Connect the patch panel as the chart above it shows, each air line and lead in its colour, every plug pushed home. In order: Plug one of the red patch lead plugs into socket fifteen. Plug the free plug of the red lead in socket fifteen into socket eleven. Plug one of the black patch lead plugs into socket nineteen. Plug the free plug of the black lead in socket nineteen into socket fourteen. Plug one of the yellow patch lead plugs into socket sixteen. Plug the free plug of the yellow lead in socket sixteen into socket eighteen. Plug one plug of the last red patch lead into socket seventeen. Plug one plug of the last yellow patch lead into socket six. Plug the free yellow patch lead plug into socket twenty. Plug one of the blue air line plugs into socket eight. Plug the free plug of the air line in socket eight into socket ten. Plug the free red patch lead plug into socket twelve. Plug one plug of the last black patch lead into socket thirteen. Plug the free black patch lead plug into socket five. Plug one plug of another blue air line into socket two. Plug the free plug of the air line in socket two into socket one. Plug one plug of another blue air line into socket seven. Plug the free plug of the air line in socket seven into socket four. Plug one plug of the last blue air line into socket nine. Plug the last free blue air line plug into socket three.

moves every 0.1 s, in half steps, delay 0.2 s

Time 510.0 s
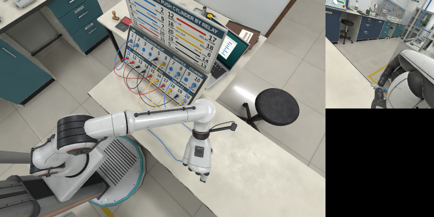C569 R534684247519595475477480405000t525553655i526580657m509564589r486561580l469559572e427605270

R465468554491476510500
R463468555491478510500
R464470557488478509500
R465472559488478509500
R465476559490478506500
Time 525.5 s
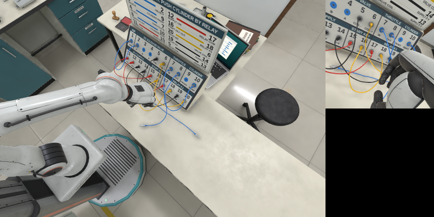C569 R459680323481598493579520558007t525546655i525587657m509562605r486557594l470556585e365578253

R495516482506480504500
R498516484506480504500
R498516484506480504500
R497516482507478506500
R497520480507478506500
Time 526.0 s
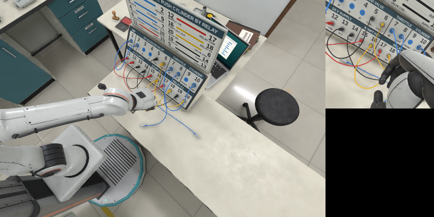C569 R458684319479598494567519572007t525546655i525587657m509562605r486557594l470556585e367578254

R497522482507478506500
R497522480507476508500
R498526479507474508500
R500530478508474510500
R498532479508474510500
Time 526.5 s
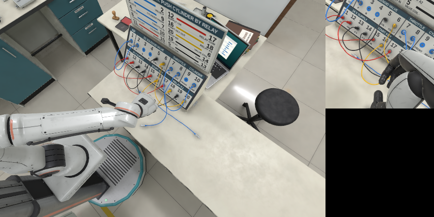C569 R457690314475597495546516587007t525546655i525587657m509562605r486557594l470556585e376579256

R497534480508474510500
R497534482509474512500
R500538483509476513500
R500542483508476514500
R500546483508476514500
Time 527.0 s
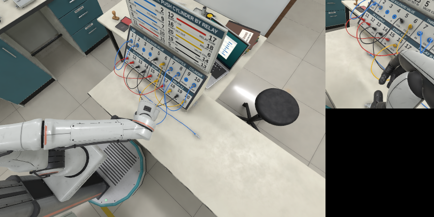C569 R456698309468595496524512596007t525546655i525587657m509562605r486557594l470556585e388581258

R500550483507476512500
R501558485507478512500
R499568487506482510500
R499564492504490505500
R499548496501496502500
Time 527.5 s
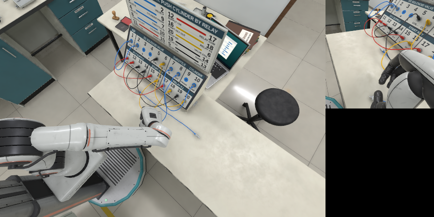C569 R456714304457590495498505600007t525546655i525587657m509562605r486557594l470556585e413592261

R500524500
R498508501
hold
hold
hold
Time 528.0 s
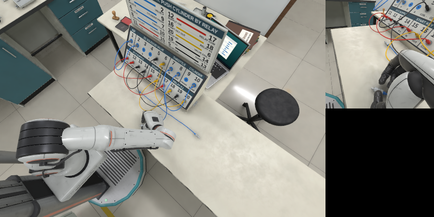C569 R456723304455589494495504600007t525546655i525587657m509562605r486557594l470556585e417596262

hold
hold
R498500501
R497500503
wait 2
R499498498
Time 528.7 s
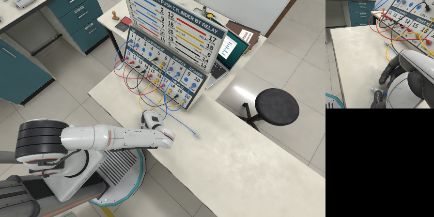C569 R456723304456589494495504600007t525546655i525587657m509562605r486557594l470556585e417596262

hold
R499500498
R501504497502502499500
R501506497502504499500
R501506497500506500500
R501508497
R501508497500504500500
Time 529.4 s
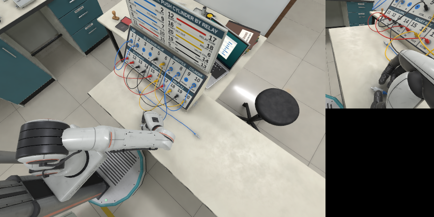C569 R456724304455589496498504600007t525546655i525587657m509562605r486557594l470556585e418596261

R501508497
R499508498
R499506498
R497504499
hold
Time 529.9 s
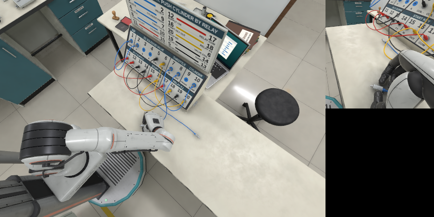C569 R457727304455589497499504600007t525546655i525587657m509562605r486557594l470556585e419597261

hold
R500498500
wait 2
R497500499
hold
R498502501
hold
R499500498
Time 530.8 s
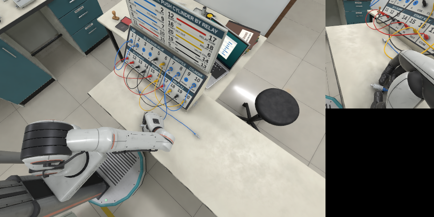C569 R457727304455589497499504600007t525546655i525587657m509562605r486557594l470556585e420597261

R499500498
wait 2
Rt500505500i500496501
hold
Ri500495500
R497502499t500503500i501495500
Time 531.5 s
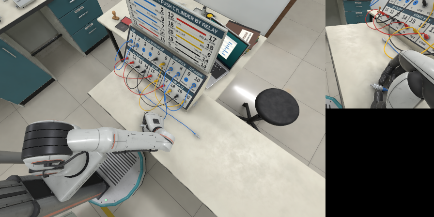C569 R457727304455589497499503600003t525549655i525585657m509562605r486557594l470556585e420597261

Rt500499500i500499500
Rt500500499i500499499r500500499l500500499
R497500499t500503498i500497498m500500496r500500496l500500497
Rt501505497i501495497l501500496
Ri501496498m500500495r500500496l501501496
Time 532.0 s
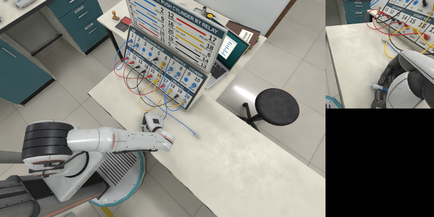C569 R457728304455589497499503600000t525550655i526582656m509562605r486557593l470556584e420597261

Rt500503499i500497499m500500495r500500496l501501496
R500500500t500501500i500499500r500501496
R500502500m500500496r500501496l500501497
Rt500502500i500498500m500500496r500501497
Rt500503499r500501497l500501498
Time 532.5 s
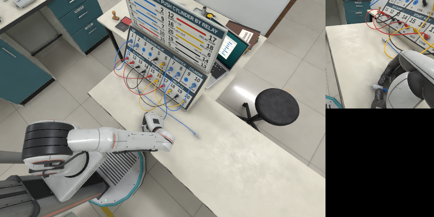C569 R457728304455589497499504600000t525551654i526581656m509562597r486558587l470557578e420597261

R497500499t500504499m500501497r500501497l500501498
Ri500497499m500501497r500501497l500501497
Rt501505498i501496498m500501497r500501497
Rr499502498
Rm500501498r499502498l500500499
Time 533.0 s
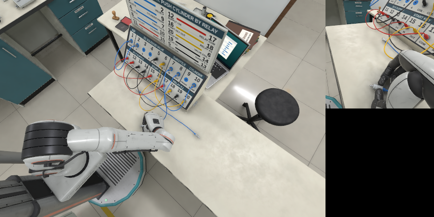C569 R457728304455589497499503600000t525551654i526581656m509563591r486559581l469559574e420597261

R498496501t501509496i501492496m499500500r500501500
R497492499t501513494i502488494
R499488498t501511495i502490495m500499500r500501499
R499486498t500507497i501493497m501500499l501501499
R498482501t500505498i501495498
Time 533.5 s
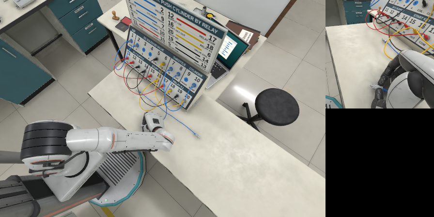C569 R457727304455589497499504600000t525553654i526580656m509564590r486561581l469559573e419597261

R498480501m500501499
R497484499
R499492498t501506498i501494498
hold
hold
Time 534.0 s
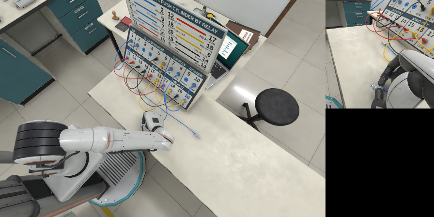C569 R457723304456590497499504600000t525552654i526580656m509564589r486561580l469560572e417595261

hold
R496480501499504498500
R493458503498510494500
R490442506495516491500t501507497i501494497
R489434511492520490500t501509496i502492496
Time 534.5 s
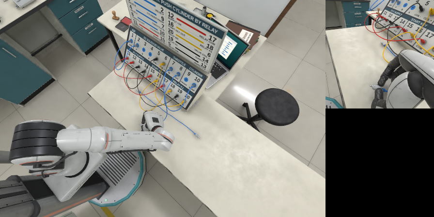C569 R457720304456590497502504600000t525552655i526580657m509564589r486561580l469560572e416594261

R491436514492522490500t501510495i502491495
R491444516492522490500t501512494i502489494
R492452518491522488500t501513493i501488493
R493452520491524488500t501514493i502487493
R493456520492524490500t502514493
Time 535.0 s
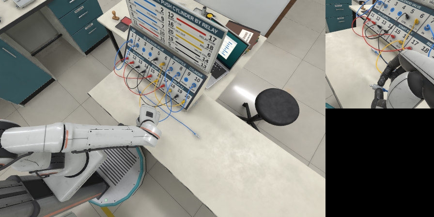C569 R455703308465594498525511596000t525553654i526580656m509564589r486561579l469560572e391582258

R495458519492524490500
R495462521492524490500
R494462524492524490500
R494466524492522490500
R493470522493520492500
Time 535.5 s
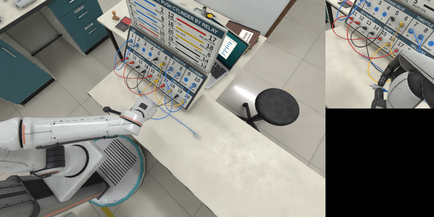C569 R454692314473596497548516586000t525553654i526580656m509564589r486561579l469560572e373579255

R493476522493520494500
R495476521493520494500
R495476519495520493500
R495478519495518493500
R495482519496518495500
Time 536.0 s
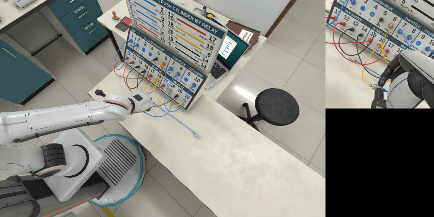C569 R453686320478597496564518575000t525553654i526580656m509564589r486561579l469560572e365578253

R495482521494518496500
R495482519494516496500
R495482519496516495500
R495484519496518495500
R495484521494518496500
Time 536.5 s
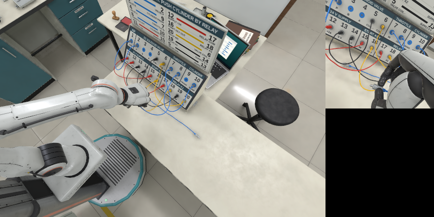C569 R452681325481598494576518562000t525553654i526580656m509564589r486561579l469560572e361578250

R495484521494518496500
R496484523496520495500
R494484524496520495500
R495484526494520496500
R494482528494522496500
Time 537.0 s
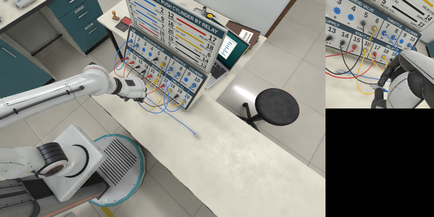C569 R451677331484599493587517546000t525553654i526580656m509564589r486561579l469560572e361578249

R495480532495522493500
R494480534495524491500
R495482536494524490500
R495482538496524489500
R494482541496524489500
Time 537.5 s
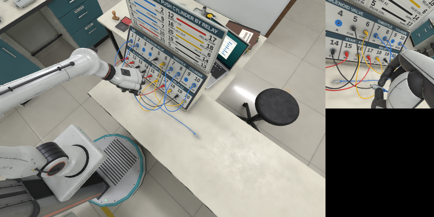C569 R450672340489599491596513525000t525553654i526580656m509564589r486561579l469560572e365578252

R494482541495522487500
R495484543496522484500
R496486545495522482500
R496486546495520482500
R497488548497518482500
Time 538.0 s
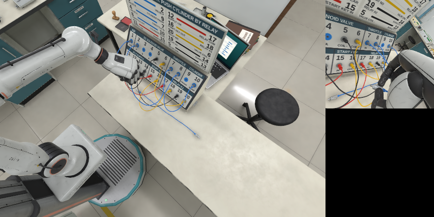C569 R449667353502599489600498500000t525553654i526580656m509564589r486561579l469560572e371579264

R499490548495518481500
R500492549495518481500
R500494551495516481500
R502496551492514479500
R506500554491514478500
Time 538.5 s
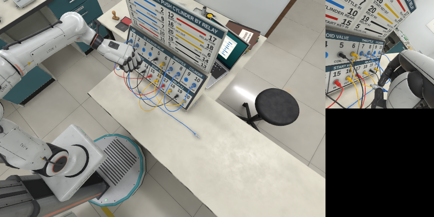C569 R450664366518597483596479483000t525553654i526580656m509564589r486561579l469560572e375584282

R509506552491512476500
R512510553489508476500
R517516556487508477500
R520524559485506478500
R523536553487504483500
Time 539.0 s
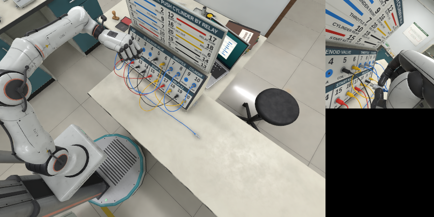C569 R454664382537588471586456476000t525553654i526580656m509564589r486561579l469560572e377596305

R527546548489504489500
R528554540492502495500
R526556535493500498500
R521542526
R514528514498498501500
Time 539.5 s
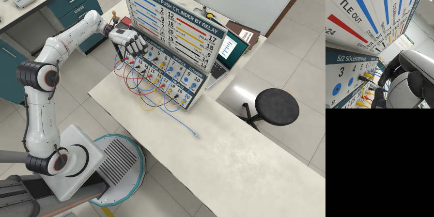C569 R461677395543581461581446478000t525553654i526580656m509564589r486561579l469560572e382617324

R508512503
Rt501512494i502488494
Rt501508496i502493496
Rt500506497i501494497
hold
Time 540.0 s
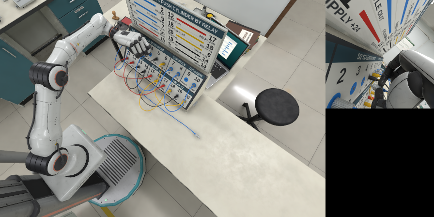C569 R463681397543581460581446479000t525553654i526580656m509564589r486561579l469560572e383621327

hold
Rt501506497
R502496495
R502496495500502500500
hold
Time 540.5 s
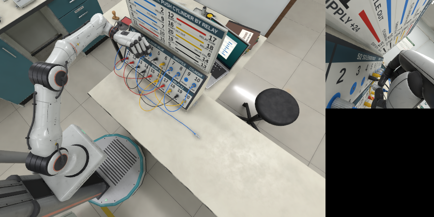C569 R463681397543581460581446479000t525553654i526580656m509564589r486561579l469560572e383620327

R499500498
hold
R501500497
R503500501
R505502502
R506502504501500502500
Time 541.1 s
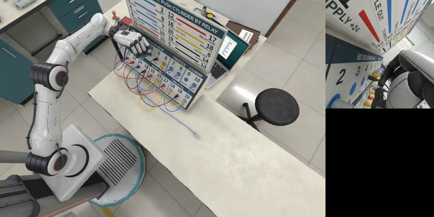C569 R463681397543581460581446478000t525553654i526580656m509564589r486561579l469560572e383622327

R508502505
R507502506
R506504504502498499500
R505502502
hold
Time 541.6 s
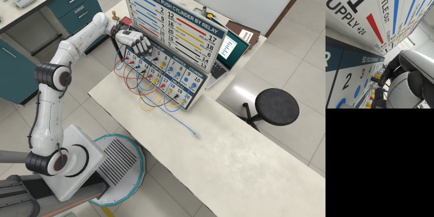C569 R465682399542581460582447478000t525553654i526580656m509564589r486561579l469560572e384625329

hold
hold
R502498499t501509496i502492496
R502500499t501510495i502491495
R502500499t501511495i502490495
R503500501
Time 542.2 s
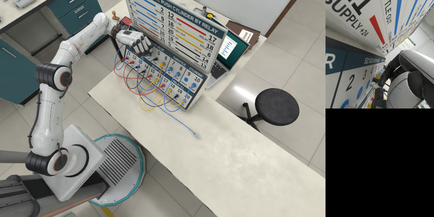C569 R466683400543581461582447478000t525553654i526580656m509564589r486561579l469560572e384625329

hold
R502500499
R502500499
R502500499
R502500499
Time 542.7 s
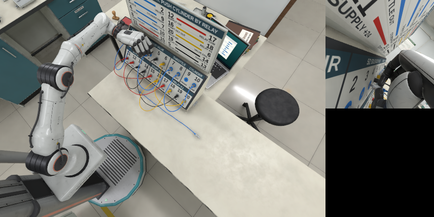C569 R466683401543581461582447478000t525553655i526580657m509564589r486561579l469560572e385627330

R503502501t502512494i502488494
Rt502515493i503486493
R502500499t502517491i503484491
Rt503519490i503481489
Rt503521488i503479487
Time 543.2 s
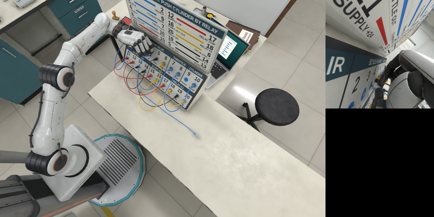C569 R466683401543581461582446478000t525553654i526580657m509564589r486561579l469560572e385628330

Rt504523487i504477486
Ri504477485
hold
R502498499
Rt504522488i504479487
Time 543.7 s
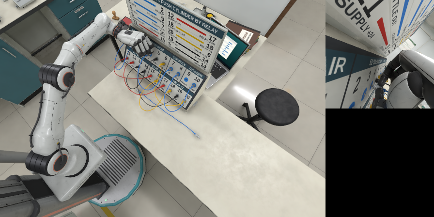C569 R466684401543581461582447478000t524553655i526580657m509564589r486561579l469560572e385628330

R503500501i505478486
Rt505523487i505477486
R501502504i504477485
R503502501
R503502501
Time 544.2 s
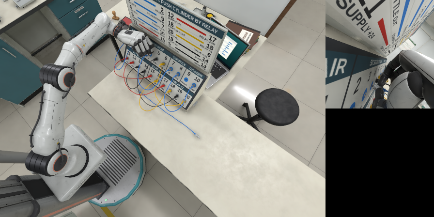C569 R467684402543581461582447478000t524554655i526580657m509564589r486561579l469560572e385629331

R503504503
hold
R503504503
R503504501
R503504501
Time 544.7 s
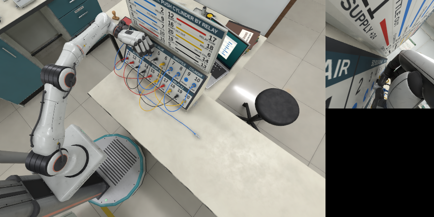C569 R467684402543581461582447478000t524554655i526580657m509564589r486561579l469560572e385630331

R503504503
hold
R503504503
R503506503
hold
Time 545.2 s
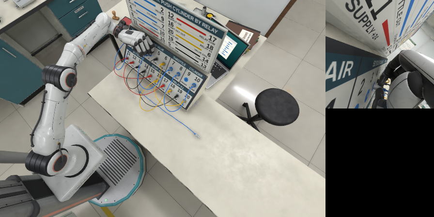C569 R467684403543582461582447478000t523554655i526580657m509564589r486561579l469560572e385631332

R506508504
hold
R506508504t505522487
hold
R505508502
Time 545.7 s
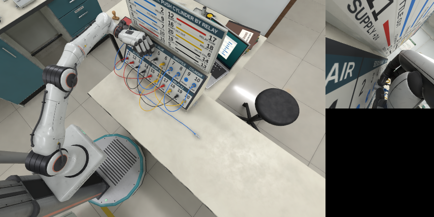C569 R467685403543582461582447478000t522554654i526581657m509564589r486561579l469560572e386631332

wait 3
R504506500
R502504499
R501502497
R500500496
R500500494
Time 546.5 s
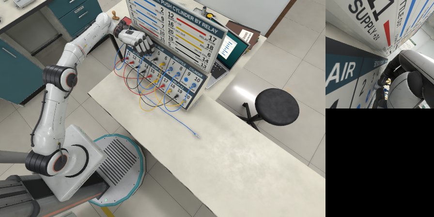C569 R467685403543581461582446478000t522554654i526581657m509564589r486561579l469560572e386631332

R499498492
hold
R498498494
hold
hold
hold
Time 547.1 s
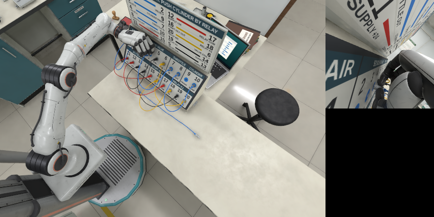C569 R467685403543581461582446478000t523554654i526580657m509564589r486561579l469560572e385630331

R500498496
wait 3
Rt502514493i502485492
Rt500502499i500497499
Rt500499500i500501500
Rt500498500i500502500
Rt500498500i500502500
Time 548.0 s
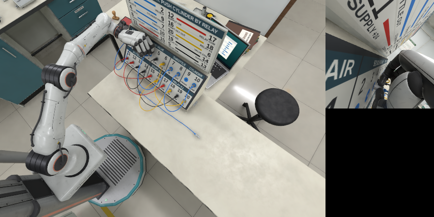C569 R467685403543581461582446478000t523553654i526580657m509564589r486561579l469560572e385630331

Rt500498500i500503500
Rt501494500i500506500m500499505r500498503l501498503
Rt501493500m500498510r500496505l500498505
Rt501496500m500497511r500497509l501497508
Ri499500499m500499509r500500506l501498506
Rt500501500m500500506r500500504l500500504
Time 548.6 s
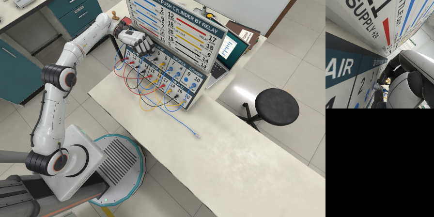C569 R467685402543581461582447478007t524546654i526587657m509563594r486559583l469558575e385630331

Rm500501504r500500503l500500502
Rr500500503l500500502
Rr500500503l500500502
Rr500500503l500500502
R494492496r500499502
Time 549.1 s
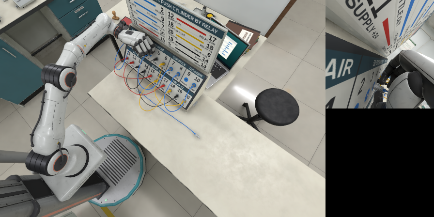C569 R467685402543581461582447478008t524546654i525588656m509562604r486558591l469556582e385630331

R483476494m499500501l501499501
R470456488500502500500l501499501
R462440478503504501500m500500501
R467438465504506500500
R486444441507512502500
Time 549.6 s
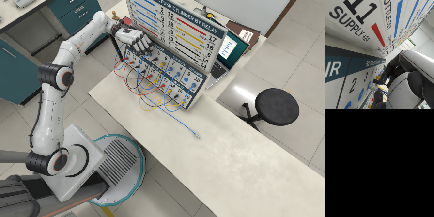C569 R463678401543581461581446478008t524546654i525588656m509562605r486557594l470555584e382623328

R503458424510518503500
R513466416511520502500
R515472415511522502500
R518476414511524502500
R525480415511524502500
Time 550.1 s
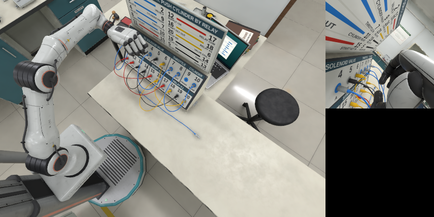C569 R460666384537585464578450462007t524546654i525588656m509562605r486557594l470555585e382606315

R532484415511524500500
R536488415511526500500
R540492420511528500500
R543496421510528498500
R545500423510528498500
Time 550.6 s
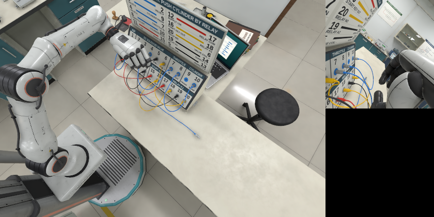C569 R466662364530589467569456443007t524546654i525588656m509562605r486557594l470555585e385598305

R549502426510526498500
R551502427512526498500
R551504427510528498500
R551506431510526498500
R552508435509526496500
